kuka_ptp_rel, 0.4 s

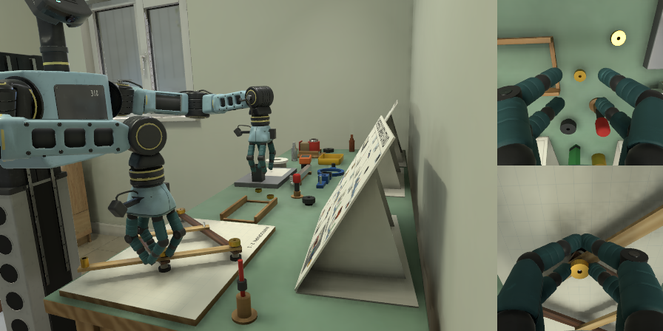R joints 75 67 -84 114 -99 85 58, 428 -273 43, 0 0 -100, -98 19 0, 0, tips 19 -4 130, 19 7 130, -19 16 131, -19 -17 130. L joints 77 47 -75 85 -99 95 114, 536 260 92, -1 0 -100, 21 98 0, 36, tips 19 26 131, 19 -26 131, -19 -26 131, -19 26 131. Torso joints 633. Base. Camera 743 -838 326, -22 96 -20, 98 21 -5

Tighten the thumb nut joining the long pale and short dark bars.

R: PTP_REL {A1 -0.98, A2 0.27, A3 0.94, A4 1.11, A5 -0.43, A6 0.32, A7 17.62}
